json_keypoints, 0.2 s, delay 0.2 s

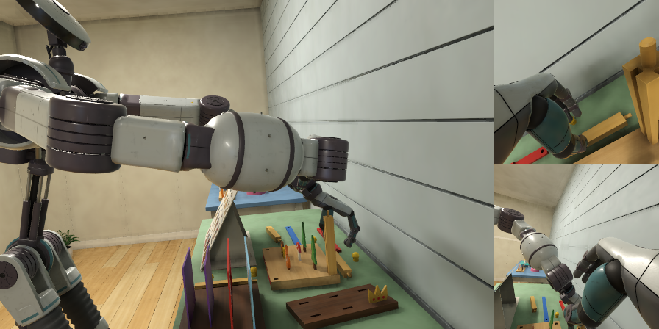R 743 -212 1104, -13 75 -64, 42 63 65, 55, tips 22 20 153, 29 96 154, 6 96 154. L 872 -18 845, -1 0 -100, -100 1 1, 36, tips 21 -29 153, 30 -86 155, 6 -86 155. Base. Camera 554 -1224 1252, 4 99 -11, 100 -5 -9
{"right": {"points": [758.7, -302.4, 1181.1, 727.1, -235.7, 1079.3, 759.0, -188.3, 1128.4], "thumb": [21.5, 20.3, 152.9], "index": [29.3, 96.1, 154.5], "middle": [5.8, 95.8, 154.4]}, "left": {"points": [873.4, -17.4, 964.9, 844.1, -17.5, 845.1, 900.4, -17.9, 844.6], "thumb": [21.3, -29.4, 153.4], "index": [29.7, -86.2, 154.8], "middle": [5.9, -86.0, 155.0]}, "base": [0.0, 0.0, 0.000]}

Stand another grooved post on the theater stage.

{"right": {"points": [752.1, -297.6, 1192.0, 725.2, -235.7, 1085.9, 749.4, -184.9, 1136.2]}, "left": {"points": [871.3, -17.0, 939.5, 843.4, -17.2, 819.5, 899.0, -17.6, 819.5], "thumb": [21.1, -29.5, 153.4], "index": [29.7, -86.1, 155.0]}, "base": [0.0, -0.2, 0.000]}
